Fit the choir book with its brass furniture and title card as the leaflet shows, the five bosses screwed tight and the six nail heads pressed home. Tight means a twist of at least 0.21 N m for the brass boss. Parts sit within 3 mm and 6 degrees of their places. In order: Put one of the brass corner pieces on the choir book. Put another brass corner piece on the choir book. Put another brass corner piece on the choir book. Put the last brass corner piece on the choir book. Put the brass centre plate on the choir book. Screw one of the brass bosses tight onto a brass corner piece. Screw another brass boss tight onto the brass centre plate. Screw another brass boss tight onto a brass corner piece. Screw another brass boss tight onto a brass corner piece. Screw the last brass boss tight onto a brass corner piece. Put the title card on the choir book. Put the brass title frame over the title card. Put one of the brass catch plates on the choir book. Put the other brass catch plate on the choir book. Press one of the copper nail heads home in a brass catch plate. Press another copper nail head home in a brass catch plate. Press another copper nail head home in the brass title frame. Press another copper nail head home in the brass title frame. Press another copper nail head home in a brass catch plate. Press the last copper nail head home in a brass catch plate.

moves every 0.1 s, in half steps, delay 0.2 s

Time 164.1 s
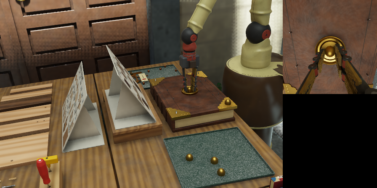C528 R550690619500600500600500506028e612541647

R504496502500616500500
R504496502499616498500
R504496502499616498500
R504496502499592498500
R506496501499550498500
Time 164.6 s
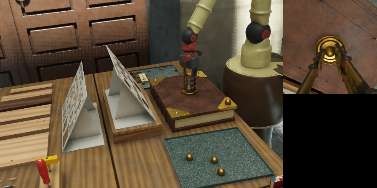C528 R549690619500600500549500413028e612541647

hold
hold
hold
R506496501500544500500
R506496501500590500500
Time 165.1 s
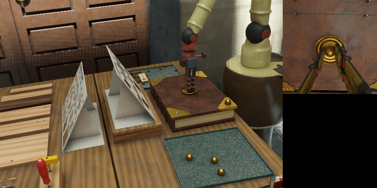C528 R549690620500600500528500404028e612541647

R504496499497614500500
R504496499497608500500
R502496499497572500500
R500496500500532500500
hold
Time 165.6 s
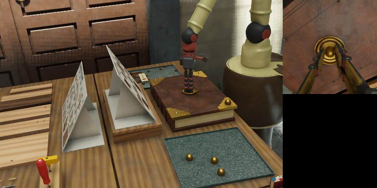C528 R550690620500600500455500411028e612541647

hold
hold
R498498501498546501500
R500498503498592501500
R500498503500616500500
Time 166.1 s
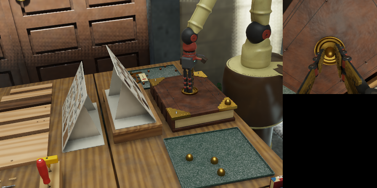C528 R550690619500600501448500415028e612541647

R500498503500612500500
R500498503500574500500
R501498502498532501500
hold
hold
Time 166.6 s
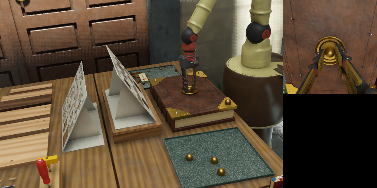C528 R550690619500600500403500477028e611541647

R501498502500528500500
R501496502500550500500
R501496502500542500500
hold
hold
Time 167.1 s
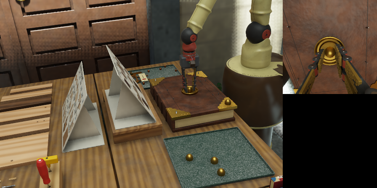C528 R550690619500600500400500499028e611541647

R501498504500502500500
hold
hold
R501498504501502502514
R501498504501502502508
R501498504500500500500
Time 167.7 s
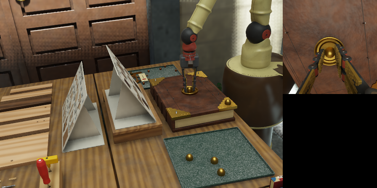C528 R550690619500600500400500502028e612541647

hold
hold
R501496502
hold
hold
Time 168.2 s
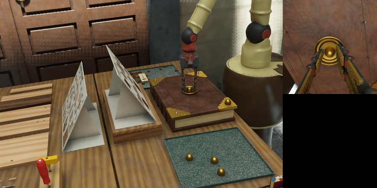C528 R550690619500600500400500502036e611541647

hold
R501474504
R501448502
R503430482500490500500
R507432455500480500503
R508456427500468500500
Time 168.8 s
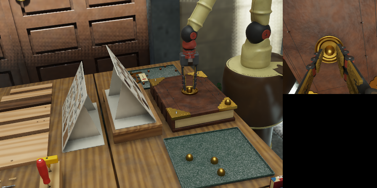C528 R550684619500600500400500502036e617538649

R510482407500462500506
R510500399500460497500
R510502399499460498500
R510500402497460500500
R513498405497458500500
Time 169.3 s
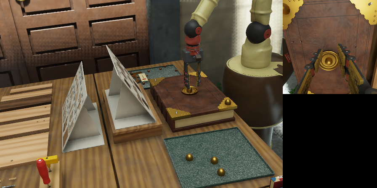C528 R552677598500600501404500473042e616538641

R511500403497458500500
R509502400497458500500
R508502398497460500500
R508498398497460500500
R510496399497460500500
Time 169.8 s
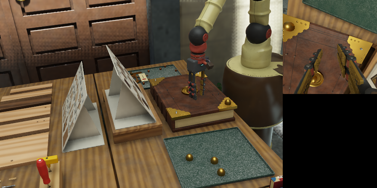C528 R554678573500600501420500440042e613543628

R512496400498458501500
R512498400498460501500
R512498400499460498500
R510498402499460498500
R510498402497460500500
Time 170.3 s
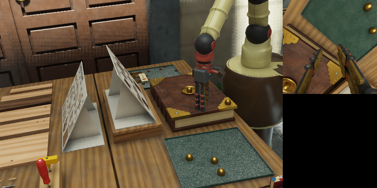C528 R557678544500600501449501414042e610550613

R510498402497460500500
R510498402497460500500
R510500402497460500500
R509500400497460500500
R510500402498460501500
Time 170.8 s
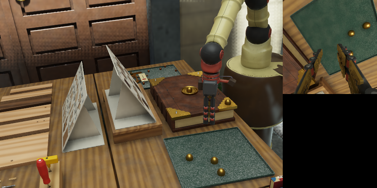C528 R559678520500600501478501402042e608560597

R510500402498460501500
R513504405497460500500
R511512409497460500500
R509538426497460500500
R507564445498460501500
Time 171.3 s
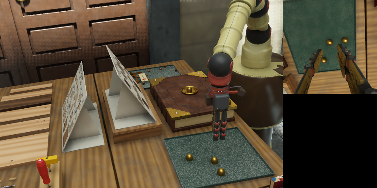C528 R561680494500600501514501401042e607576581

R505578468498468501500
R502576480496476501500
R502564493
R503552500497496500500
R501526502
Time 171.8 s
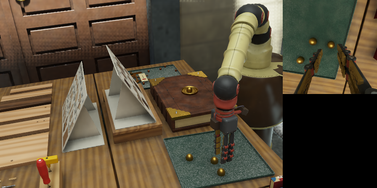C528 R562697482500600500541500409042e605592572

hold
R501498504498500501500
hold
hold
R500514503
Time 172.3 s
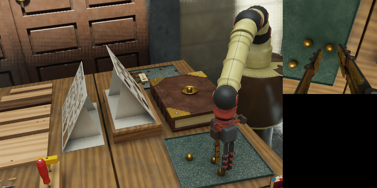C528 R562702482500600500542500409042e605594572

R498532504
R499544506
R501536504
R502520506
hold
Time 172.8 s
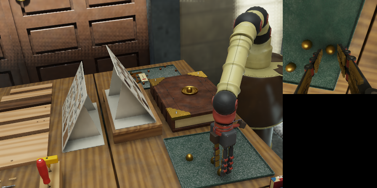C528 R562710482500600500542500409042e604598570

hold
hold
hold
R501496502500500500477
hold
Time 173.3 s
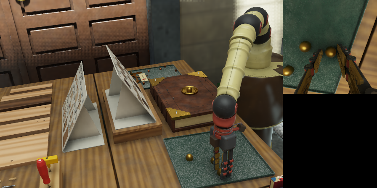C528 R562711483500600500542500409042e604598570

hold
hold
hold
hold
hold
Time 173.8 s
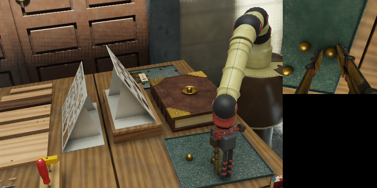C528 R562711483500600500542500409032e604599570

hold
hold
hold
hold
hold
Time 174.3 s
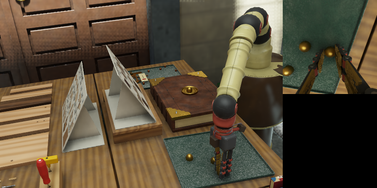C528 R562711483500600500542500409028e604599570

R500472503
R500444503
R500412503
R503400507
R502394506500494500500
R501398507500486500500
R503414529502476499500
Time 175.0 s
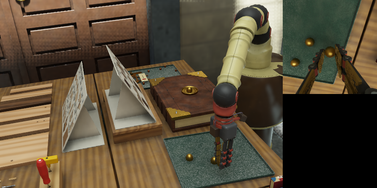C528 R562695483500600499542500409028e606588574

R504432556502468499500
R506458583500464500500
R505476599500462500500
R506494606503462500500
R506498603503462500500
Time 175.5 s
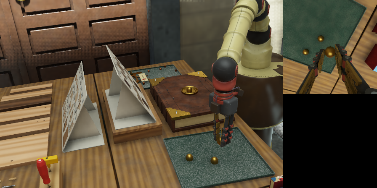C528 R563678497500600499566499425028e609570586

R505498601503462500500
R504496603502462499500
R505496604502462499500
R505496607502464499500
R506496606503464500500
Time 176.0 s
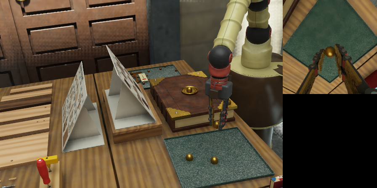C528 R564679520500600499585500448028e611556602

R504498603503462500500
R504498600501462502500
R504498600500462500500
R505492601502462499500
R506492606502462499500
